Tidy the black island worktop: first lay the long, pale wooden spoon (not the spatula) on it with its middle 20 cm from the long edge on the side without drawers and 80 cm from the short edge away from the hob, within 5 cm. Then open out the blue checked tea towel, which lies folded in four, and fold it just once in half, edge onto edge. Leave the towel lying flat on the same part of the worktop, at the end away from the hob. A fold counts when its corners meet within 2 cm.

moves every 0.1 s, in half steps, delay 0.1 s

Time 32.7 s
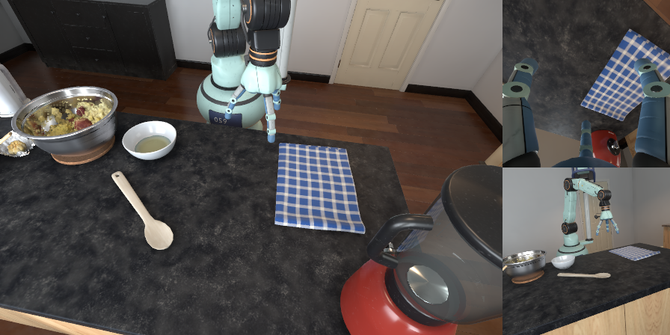C546 R510600386500600501599500484142t500418647i571541647m429541647e488502462

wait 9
R496500498t500501500i499500500m501500500
R477502494500494500500t500512500i490494500m510494500
R452504486500486500500
R424504477500478500500t500511500i491495500m509495500
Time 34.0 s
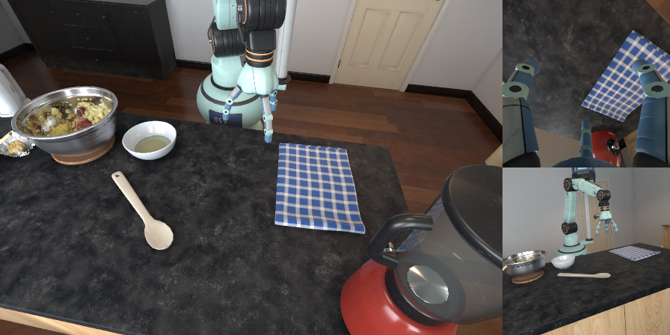C546 R505600384500600501599500489129t500428647i563536647m437536647e487502461

R403504471500472500500t500507499i491495499m509495499
R393506471498470501500t500506500i491495500m509495500
R391508470498468501500t500505500i491495500m509495500
R389506469499468503500t500506500i490494500m510494500
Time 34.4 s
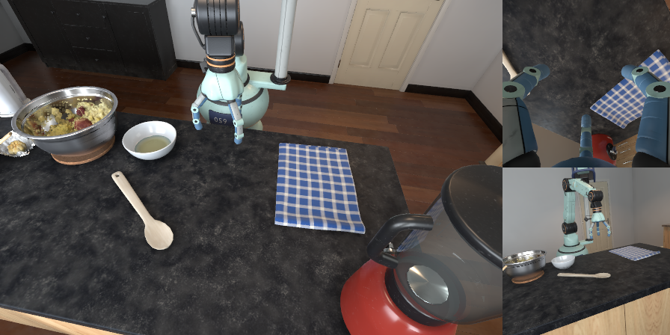C546 R486601379501600500600499509111t500435647i554531647m446531647e483503459

R389506469499470503500t500507500i490494500m510494500
R389506469499468503500t500508500i490494500m510494500
R391508467499468503500t500508500i490494499m510494499
R391508467498470501500t500508500i490494495m510494495
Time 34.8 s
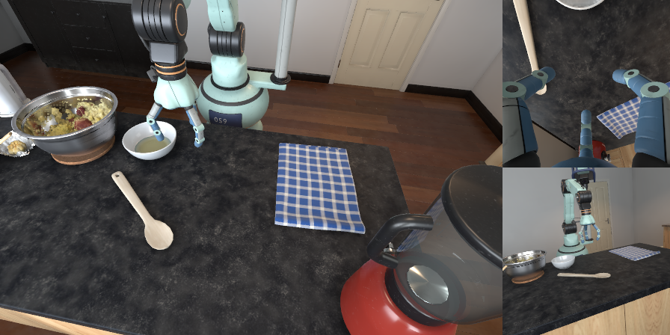C546 R458603371500600500594499535085t500444647i542524647m458524647e474508450

R389508469498470501500t500508500i490494491m510494491
R389506469499468503500t500508500i489494487m511494487
R392508469499468503500t500511494i496498494m504498494
R399514472498470501500t500512491i497498494m503498494
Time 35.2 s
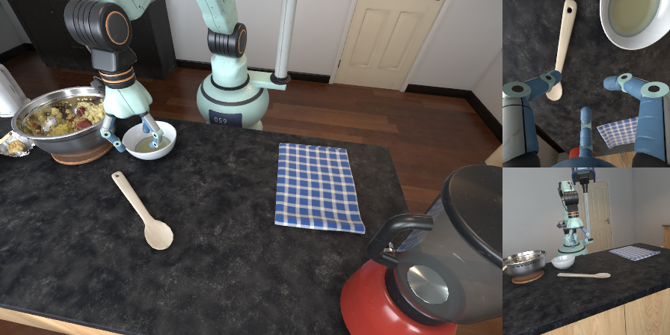C546 R434604364501600500582499557058t500455646i529517635m471517635e464516441

R410524474498474501500t500512489
R442542482499484503500t500509494i497498498m503498498
R472558490499492503500t500509499i490494495m510494495
R491566497t500499501i500500499m500500499
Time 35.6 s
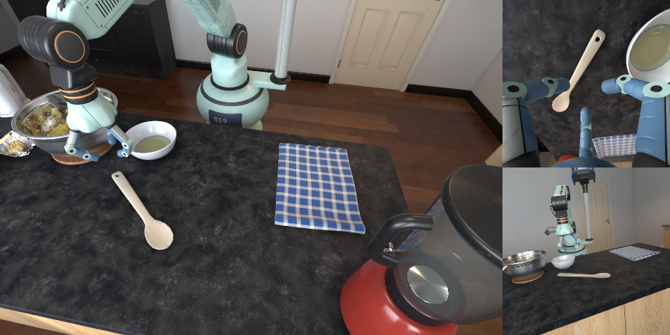C546 R420613360500600500574500568045t500468636i526515633m474515633e456524435

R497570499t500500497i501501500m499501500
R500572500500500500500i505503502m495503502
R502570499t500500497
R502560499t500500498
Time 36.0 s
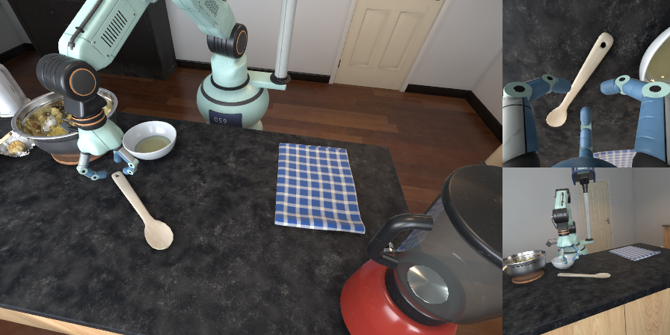C546 R420627360500600501573499568046t500468634i527515632m473515632e455528432

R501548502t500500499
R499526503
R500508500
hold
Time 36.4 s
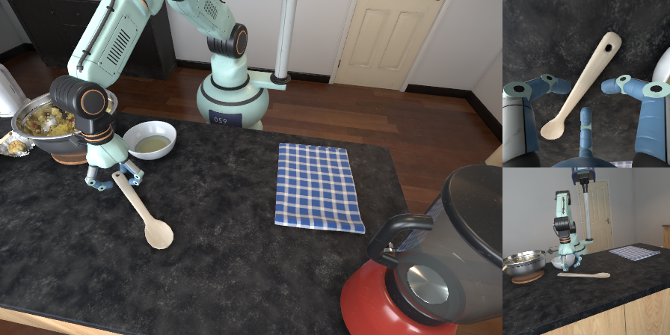C546 R420635360500600500574500568047t500468633i528516633m472516633e453531429

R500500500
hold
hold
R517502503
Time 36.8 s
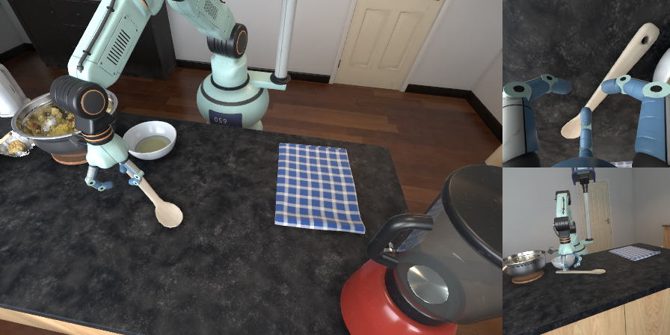C546 R420635360500600500574500568047t500468633i528516633m472516633e453531429

R535508505500498500500
R549512508500496500500
R557514510500496500500
R550518510
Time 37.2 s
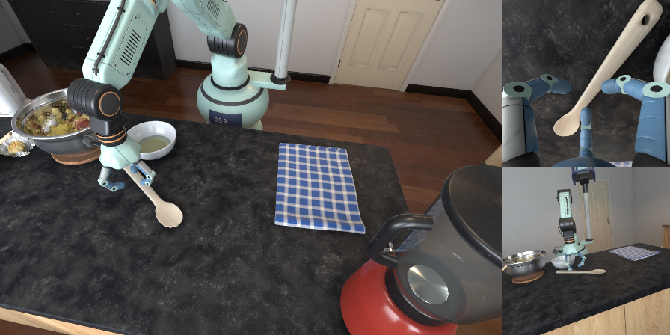C546 R428637362500600500572500569047t500468633i528516633m472516633e456529429

R536522507500498500500
R517526503
R506526501
R500516500
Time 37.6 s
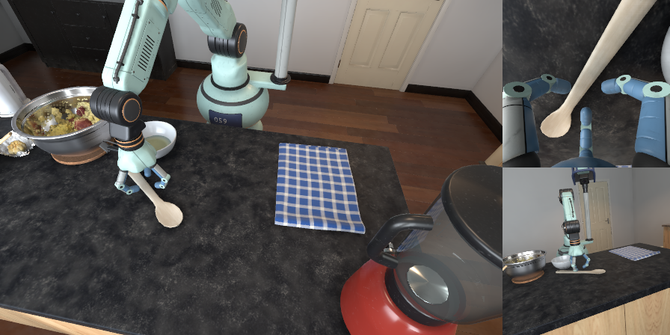C546 R434643363500600500571500570047t500468633i528516633m472516633e460529428

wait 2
R500500500
hold
R500504500
R500508500
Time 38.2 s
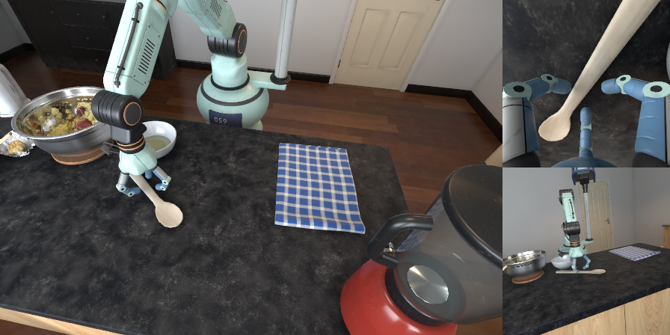C546 R434644363500600500572500570047t500468633i528516633m472516633e460530428

R500510500
R500510500
R500510500
R500510500
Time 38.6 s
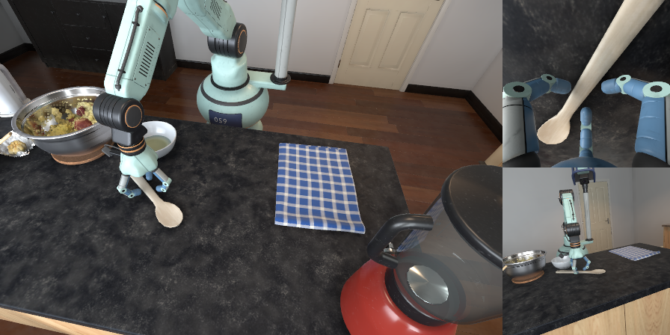C546 R434645363500600500572500570047t500468633i528516633m472516633e459530427

R500510500
R500510500
R500500500
hold
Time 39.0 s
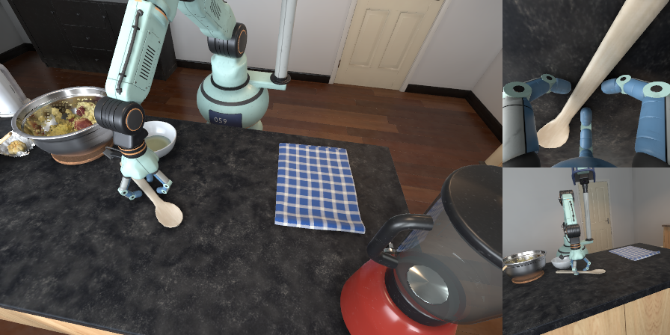C546 R434647363500600500572500570047t500468633i528516632m472516632e459531427

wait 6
R500502500
R500504500
hold
hold
Rt500504500i496498500m504498500
hold
R500502500i496498500m504498500
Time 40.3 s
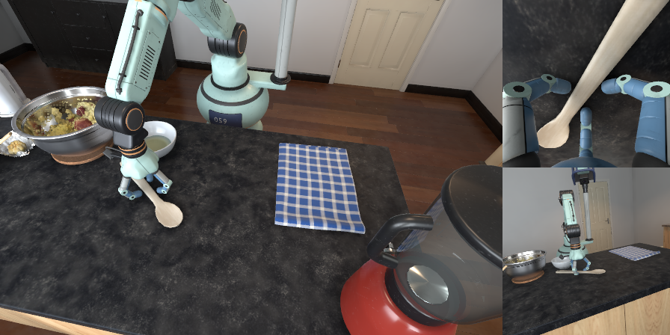C546 R434647363500600500572500570045t500470633i527515632m474515632e459531427

Rt500505500i496498500m504498500
Rt500506500i496498500m504498500
Rt500501500
Ri496497500m499500500
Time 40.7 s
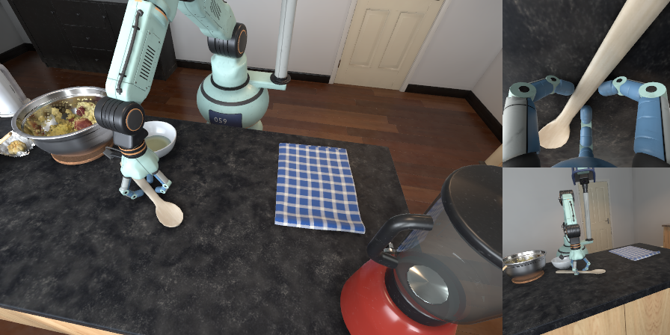C546 R434647363500600500572500570036t500474633i522514633m478514632e459531427

Ri496497500
Ri496497500
Ri496497500
Ri496496500
Ri496496500
Ri496496500
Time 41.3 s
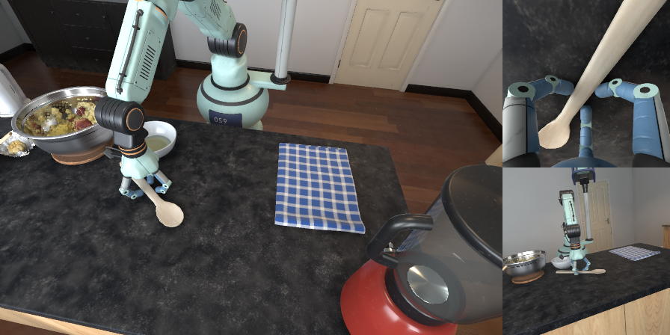C546 R434647363500600500572500570035t500472633i518512633m477514632e459531427

Ri500498499
Rt500508497i493494495m508495496
Rt500514493i486491489m515491491
Rt500517491i482488485m519489487
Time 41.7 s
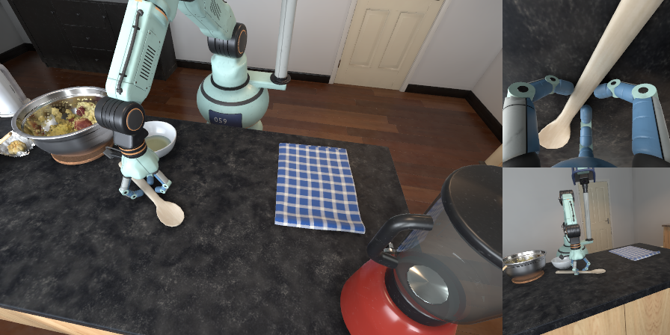C546 R434647363500600500572500570031t500473633i515511632m479512631e459531427

R500502500i486488489m513490491
Rt500517492i490487492m510491493
Ri494487495m506492496
Rt500517491
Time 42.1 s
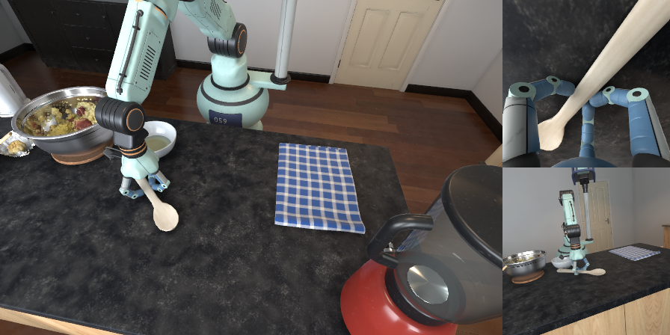C546 R434647363500600500572500570019t500474633i505511627m489510627e459531427

R499498498
R497486495
R493470490500502500500t500518488i496486494m505491494
R484460477500508500500
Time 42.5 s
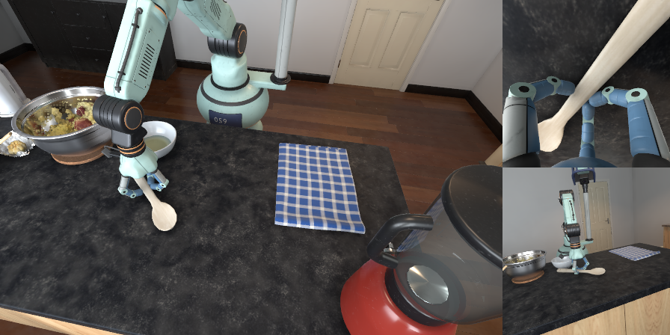C546 R434645362500600500572500570019t500474634i505511628m489510628e459531427

R473460460500512500500
R459472446501520497500i498485495m505491495
R449484438501528497500t500520488i495485495m507490495
R445494440500534500500t500522486i496487497m506492497
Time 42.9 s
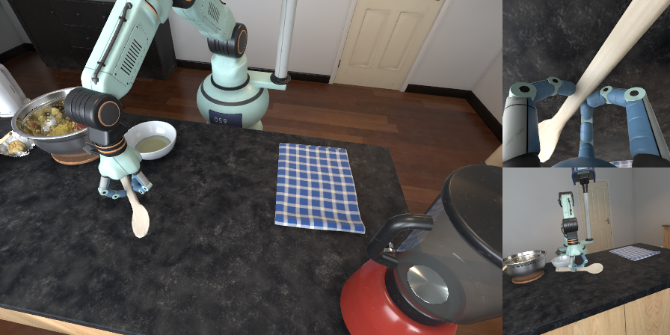C546 R425637351501600501582499558008t500479632i504504625m491504626e455538423

R447500447498534501500t500517491i490492494m510496495
R453504452498528501500t500515492i489491491m511495492
R460510459498524501500m511494491
R470520470500516500500i489490488m511494491
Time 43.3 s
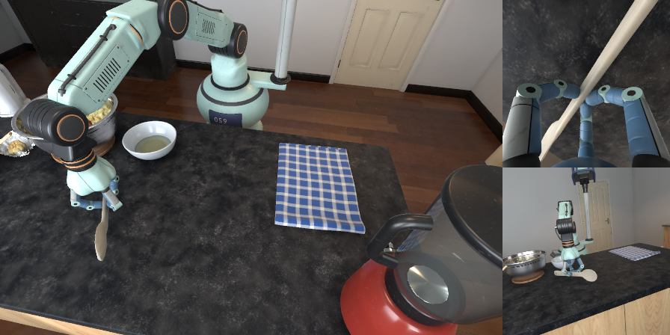C546 R416638341501600500592499540007t500482632i503506628m491505628e450550418

R480528477500508500500
R487532485
R491528490498500501500i490490490
R496518493
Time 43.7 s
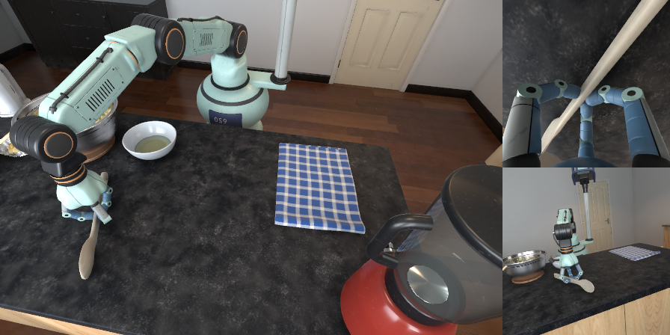C546 R411643337500600500594500535007t500483631i503506628m491506628e447564414

hold
Rt500512493
hold
Rt500509496i492492493m508495494
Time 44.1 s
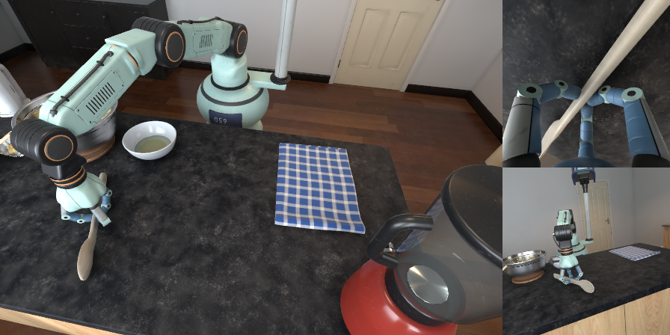C546 R411644336500600500594500535007t500484630i503506628m491506628e447565414

R500504500t500502499i498498498m503498498
Rt500498500i501501500m499501500
Rt500496500i503502500m497502500
R501502502t500494501i506503501m495503501
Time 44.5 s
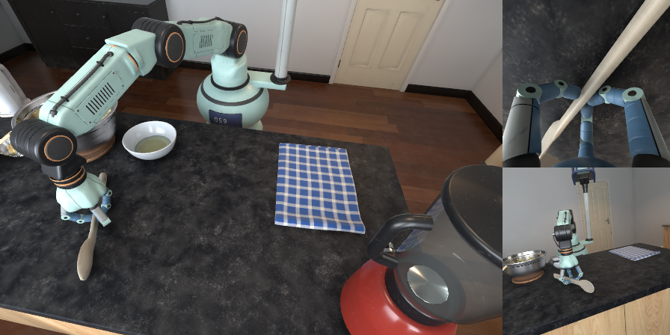C546 R411645336500600500594500535010t500482631i504508628m490507629e446565413

Rt500484503i522510505m484509505
Rt500485504i523510506m483509506
Rt500489504i519508506
Ri510503503m492504503
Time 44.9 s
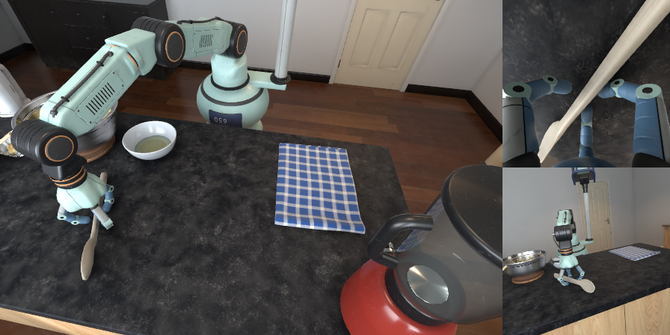C546 R411644336500600500594500535043t500467634i523516633m476515634e446565414

Ri505501501
Rm498501501
Ri501500500
Rm499500500
hold
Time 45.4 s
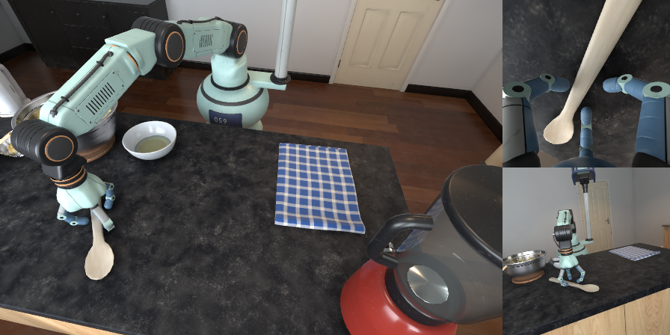C546 R411644336500600500594500535053t500465636i530517635m471517636e447565414

hold
R503480501
R504456502
R513440508
R521432513
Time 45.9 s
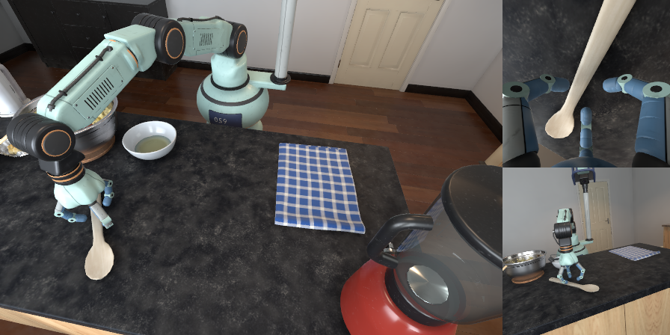C546 R412638337500600500594500535053t500465636i530517635m470517636e448559415

R530428516
R531434518
R519460511
R505488504
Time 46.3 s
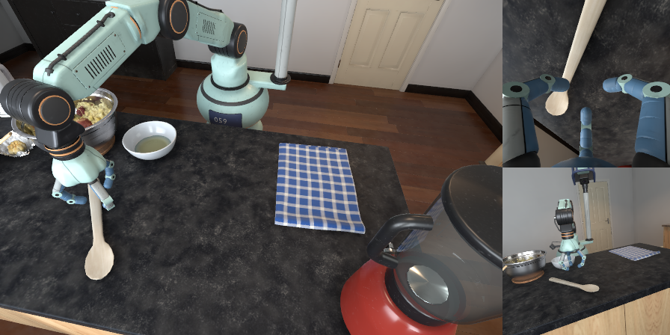C546 R418624340500600500594500535053t500465636i530517635m470517636e452547419

hold
hold
hold
Rt500494505i506503505m495503505
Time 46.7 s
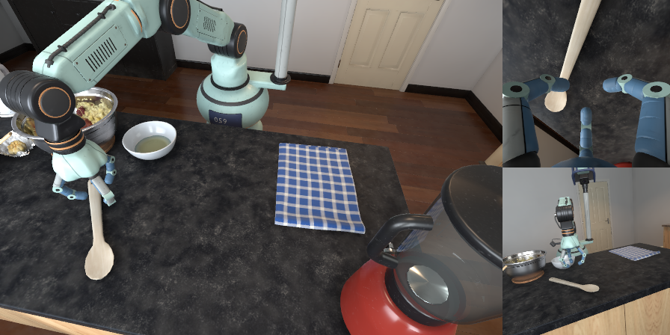C546 R418623340500600500594500535053t500465636i530517635m470517636e452547419

Rt500483510i518510511m482511511
Rt500466512i531518512m469518512
Rt500463506i531518507m469518507
Rt500472502i525515501m475514501
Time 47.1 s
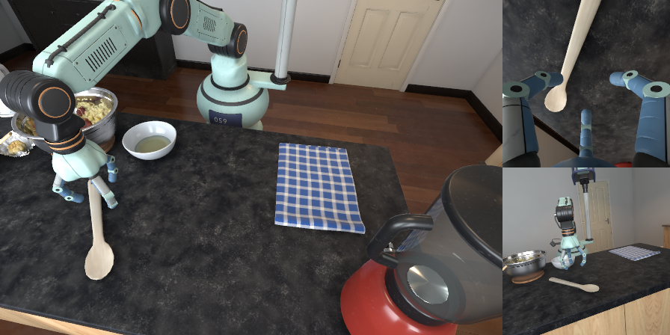C546 R418623340500600500594500535103t500441648i552530648m448530648e452547419

Rt500484498m486508498
Rt500493499i507504499
hold
hold
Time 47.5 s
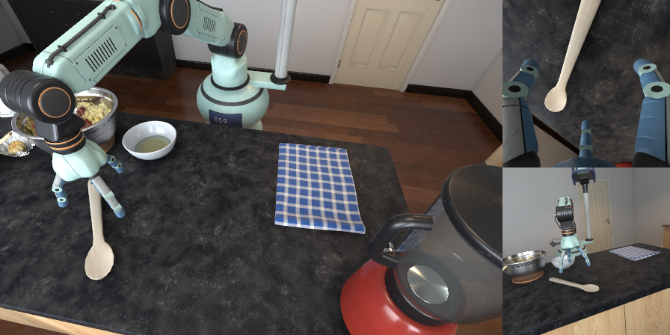C546 R418623340500600500594500535142t500420647i570541647m430541647e452547419

R523498506500508500500
R548496514500518500500
R574492520500530500500
R594492525500538500500
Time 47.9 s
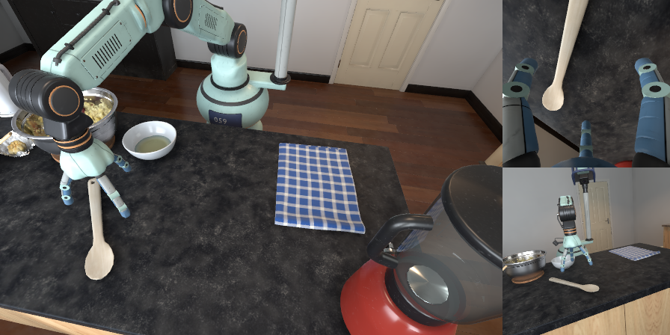C546 R423623341500600500596500529142t500418647i571541647m429541647e455542420

R611490529500542500500
R615490531500544500500
R618490531502546499500
R619490533501546497500
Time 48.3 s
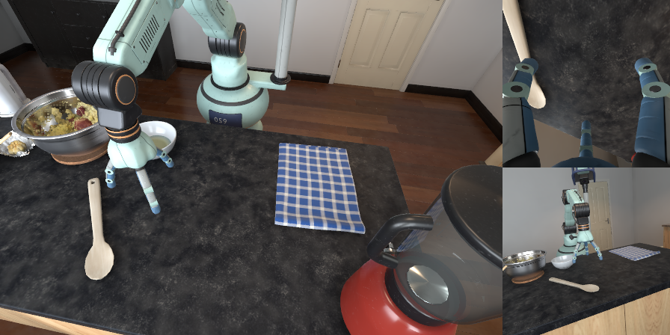C546 R446621347499600499600501498142t500418647i571541647m429541647e466529427

R618490531501544497500
R618492531502546499500
R618496531502546499500
R619502533501544497500
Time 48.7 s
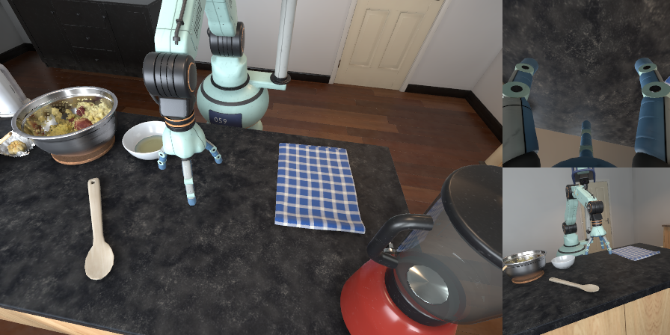C546 R472619355499600500593500463142t500418647i571541647m429541647e478520433

R616512533501540497500
R616520533502538499500
R616522533500538500500
R616522533499538498500
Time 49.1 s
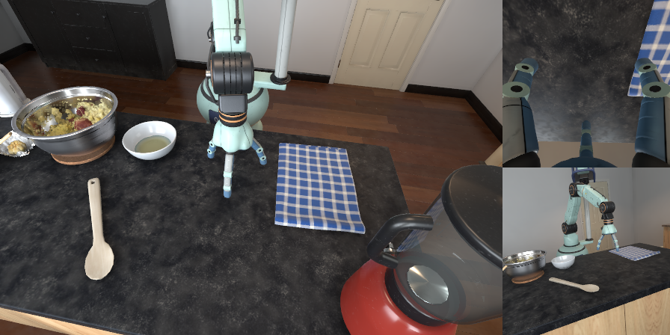C546 R498622362499600500577500436142t500418647i571541647m429541647e488517437

R617524534501538497500
R614524534501538497500
R603526532501536497500
R588528527501530497500
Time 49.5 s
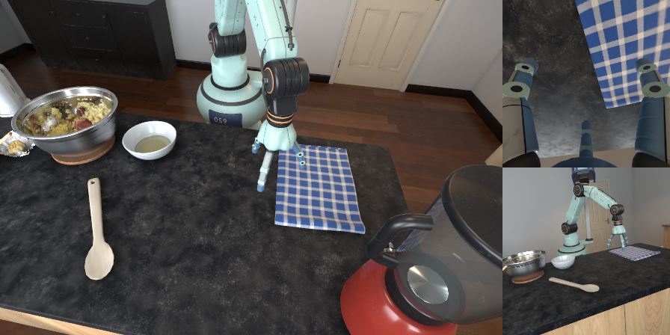C546 R527627370499600500552500415142t500418647i571541647m429541647e501518438

R563536518501520497500
R537544511500512500500
R518546505500506500500
R506540501
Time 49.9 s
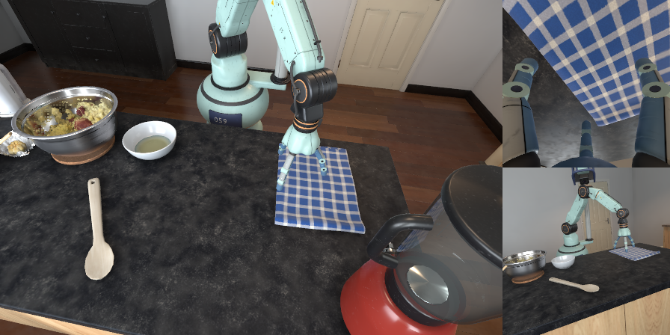C546 R538634373499600500540500408142t500418647i571541647m429541647e506521436

R500524500
hold
hold
hold
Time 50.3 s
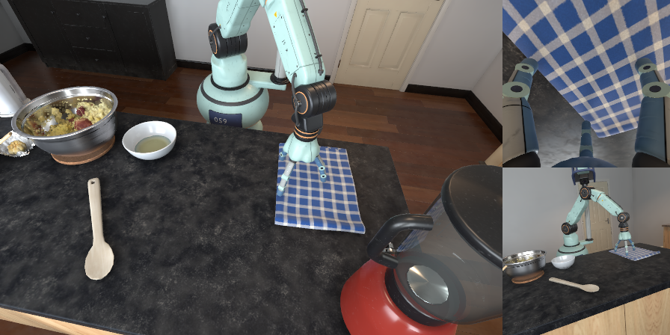C546 R539640374499600500539500408142t500418647i571541647m429541647e507524434

R506506498
R511510498
R509508499
hold
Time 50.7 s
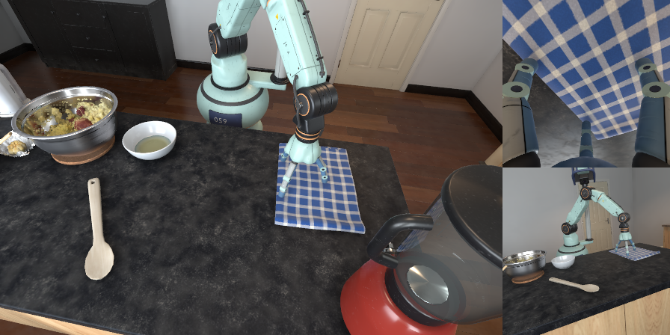C546 R540641373499600500539500408142t500418647i571541647m429541647e508525433

R500500500
hold
hold
R500504500
R500506500
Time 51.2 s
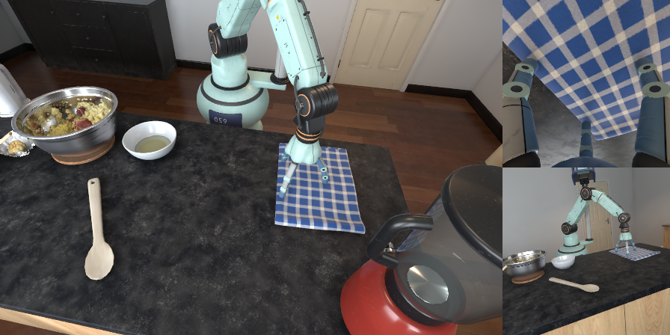C546 R541642373500600500539500408142t500418647i571541647m429541647e509525433

R500506500
R500506500
hold
hold
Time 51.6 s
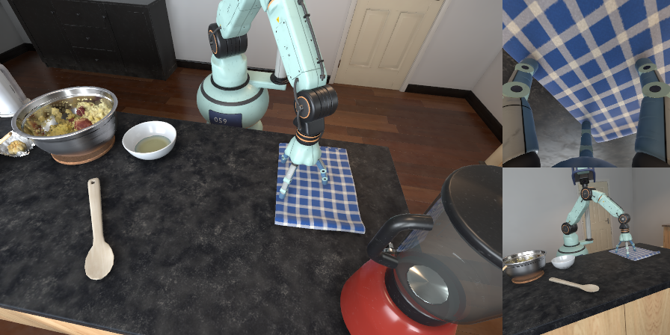C546 R541643373500600500539500408142t500418647i571541647m429541647e509526433

hold
R500502500
R500504500i499499500
R500506500t500499500
hold
Ri499499500
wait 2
R493504500499496498500t500500499
R481506496499486498500
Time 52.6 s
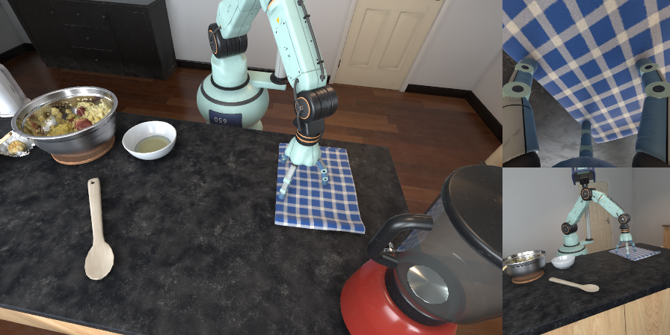C546 R541643373499600500539500408142t500418647i571541646m429541647e509526432

R467506494500476500500
R458506492500468500500t500501500i499499501
R454506490500462500500
R452506489500462500500
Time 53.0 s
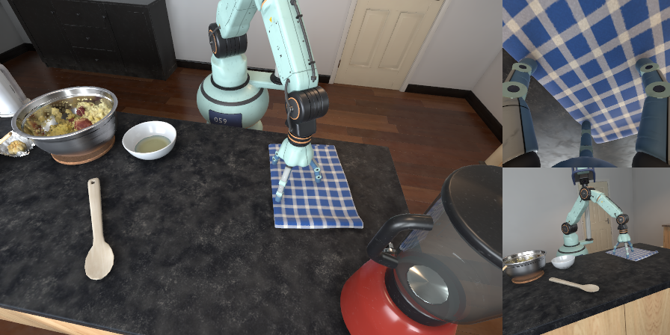C546 R533643372500600500557500418142t500418646i572541646m429541646e505525432

R450506490500462500500t500501501i498498501
R450506490500462500500
R450506490500462500500
R453506491500462500500t500501501i498498501
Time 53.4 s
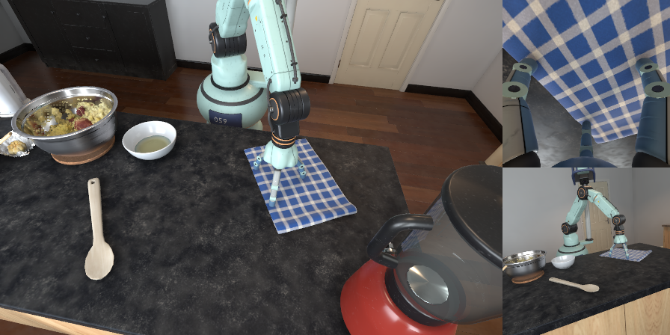C546 R524643370500600500575500434142t500418646i571541646m429541646e501524432

R452506494498462501500
R451506499498462501500
R454506507500462500500i498498502m500499501
R455506511500462500500
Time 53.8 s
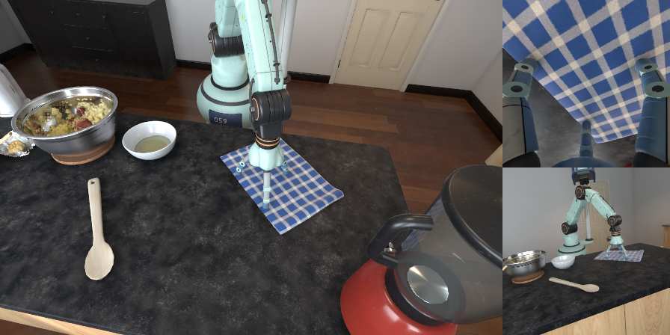C546 R514643369500600500591500458142t500418647i571541646m429541646e496523432

R456506517500462500500
R458508524500462500500
R459506528500462500500
R457506529500462500500
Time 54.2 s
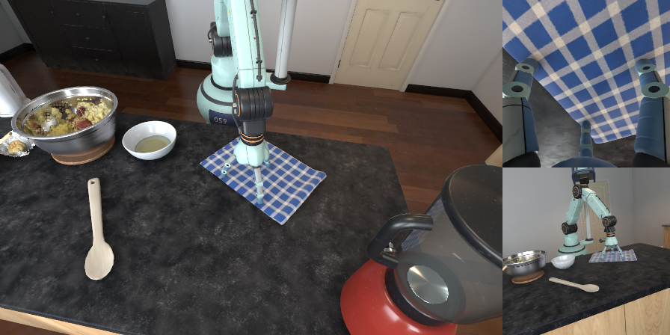C546 R504643374500600500599500488142t500419647i570542647m428541647e491519435

R457508529500460500500i499497500m501500500
R457506529498462501500
R458506531498462501500i499496500m502500500
R458506531500462500500t500499500
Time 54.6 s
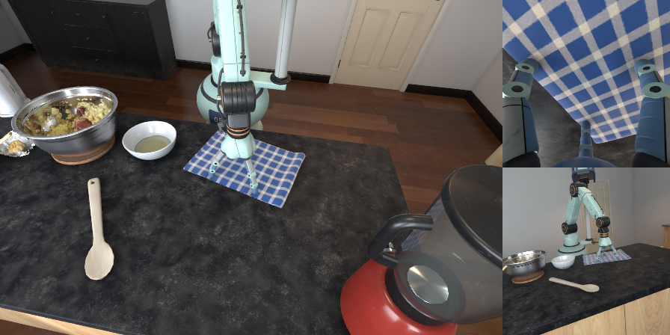C546 R495643380500600500599500517142t500419647i570542647m428541647e486516438

R462506526500466500500i500496501
R470506520500472500500m501500500
R480506513500482500500
R490506507i500498501
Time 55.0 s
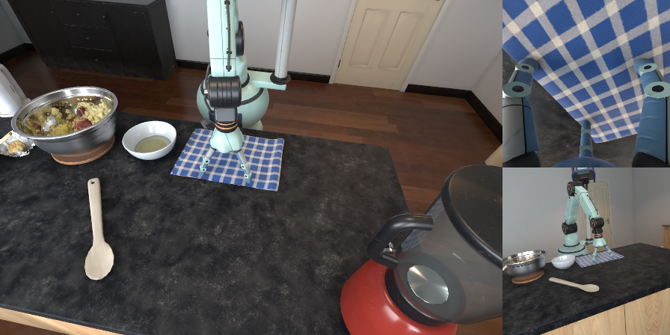C546 R489643385500600500593500537142t500418647i571541647m429541647e484514441

Rt500501499
hold
hold
R496484501500498500500t500512500i489494500m511494500
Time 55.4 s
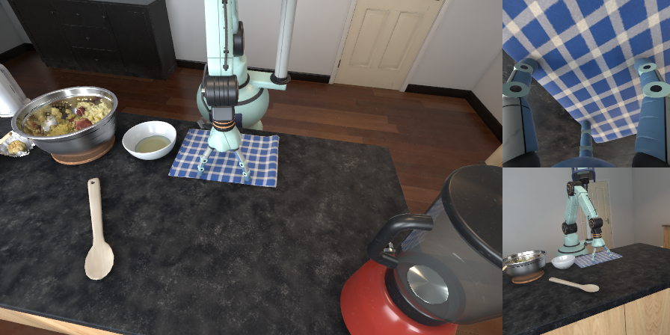C546 R487643385500600500592500540142t500418646i571541647m429541646e483514441

R488468501500496500500t500514501
R474460498497494499500t500512500m510494499
R456458496498490501500t500507500i492496499m509495499
R430456489500484500500t500505500i491495499m510494500
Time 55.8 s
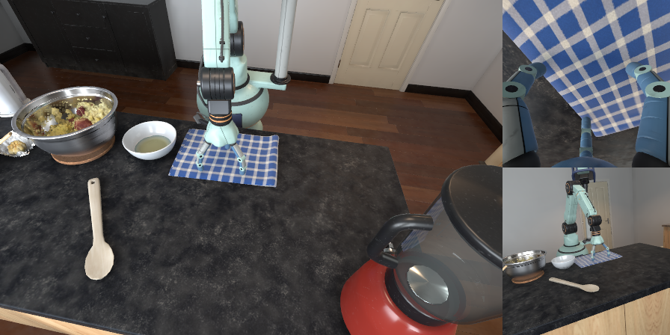C546 R484637385501600500591500542123t500431647i561535647m440535647e482511445

R409456487500480500500t500505500i490495499m511494500
R400460488501478502500t500506500i490494500m511493500
R404470490501478502500t500507500i489494500m511494500
R424496491501482502500t500508500i489493500m511494500
